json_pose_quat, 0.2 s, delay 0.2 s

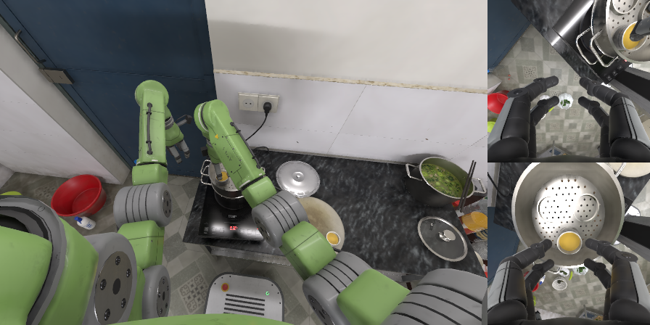R 492 143 1045, 0 0 -100, -89 -46 0, 50, tips 19 -33 147, 18 33 146, -18 33 147, -18 -33 147. L 522 307 1061, -5 -6 -100, -69 -72 8, 31, tips 18 24 147, 18 -24 147, -18 -23 146, -18 24 147. Base. Camera 105 11 1673, 55 7 -83, 12 -99 0
{"right": {"position": [0.492, 0.143, 1.045], "rotation": [0.001, 0.854, -0.520, 0.000], "gripper": 0.050, "thumb": [0.019, -0.033, 0.147], "index": [0.018, 0.033, 0.146], "middle": [-0.018, 0.033, 0.147], "ring": [-0.018, -0.033, 0.147]}, "left": {"position": [0.522, 0.307, 1.061], "rotation": [0.037, 0.927, -0.374, -0.011], "gripper": 0.031, "thumb": [0.018, 0.024, 0.147], "index": [0.018, -0.024, 0.147], "middle": [-0.018, -0.023, 0.146], "ring": [-0.018, 0.024, 0.147]}, "base": [0.000, 0.000, 0.000]}

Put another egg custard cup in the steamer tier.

{"right": {"position": [0.492, 0.109, 1.045], "rotation": [0.001, 0.846, -0.534, 0.000], "gripper": 0.073, "thumb": [0.019, -0.044, 0.147], "index": [0.018, 0.044, 0.147], "middle": [-0.018, 0.044, 0.147], "ring": [-0.018, -0.044, 0.147]}, "left": {"thumb": [0.018, 0.023, 0.147], "middle": [-0.018, -0.024, 0.147], "ring": [-0.018, 0.025, 0.146]}}
